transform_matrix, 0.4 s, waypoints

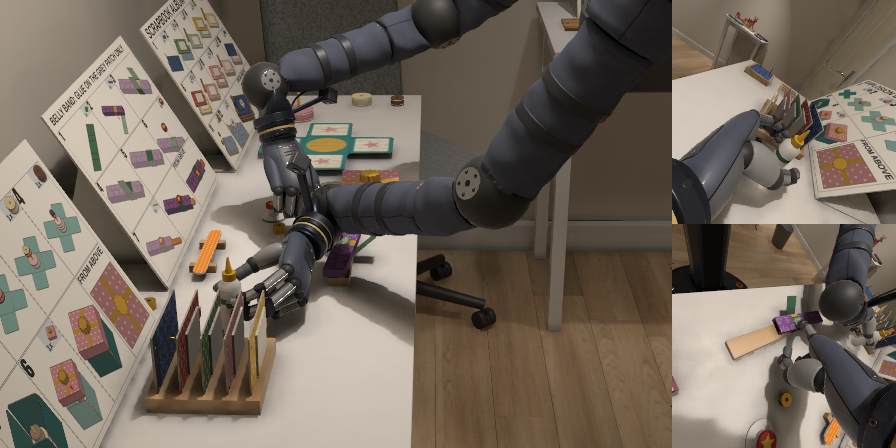R 533 -129 20, 7 -12 -99, -51 85 -14, 2, tips 33 78 95, 28 149 89, 5 40 64, -10 37 59, -22 38 54. L 593 180 53, 85 42 -31, 45 -89 0, 49, tips 15 -15 125, 24 -78 125, 7 -78 125, -10 -40 66, -21 -39 60. Camera 341 1471 740, 8 -91 -41, -100 -7 -3
right matrix: -0.858 -0.509 0.070 0.533 -0.513 0.850 -0.117 -0.129 0.000 -0.136 -0.991 0.020; gripper: 0.002; thumb: 0.033 0.078 0.095; index: 0.028 0.149 0.089; middle: 0.005 0.040 0.064; ring: -0.010 0.037 0.059; little: -0.022 0.038 0.054
left matrix: 0.277 0.447 0.850 0.593 0.141 -0.895 0.424 0.180 0.950 0.002 -0.311 0.053; gripper: 0.049; thumb: 0.015 -0.015 0.125; index: 0.024 -0.078 0.125; middle: 0.007 -0.078 0.125; ring: -0.010 -0.040 0.066; little: -0.021 -0.039 0.060

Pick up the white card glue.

right matrix: -0.858 -0.509 0.071 0.533 -0.513 0.850 -0.118 -0.129 0.000 -0.137 -0.991 0.020; gripper: 0.000; index: 0.025 0.136 0.105; middle: 0.005 0.041 0.064
left matrix: 0.278 0.446 0.851 0.592 0.140 -0.895 0.424 0.179 0.950 0.001 -0.311 0.053; gripper: 0.043; thumb: 0.015 -0.020 0.125; index: 0.024 -0.074 0.125; middle: 0.007 -0.074 0.125; ring: -0.010 -0.040 0.065
